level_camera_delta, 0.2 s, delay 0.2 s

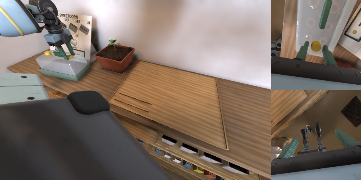R 238 136 -38, 0 100 0, 70 0 -72, 110. L -376 279 521, 0 100 0, 27 0 96, 42. Base. Head 46 48. Camera 407, 0 74 67, 100 0 0

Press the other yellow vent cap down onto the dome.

L488464503500500500498
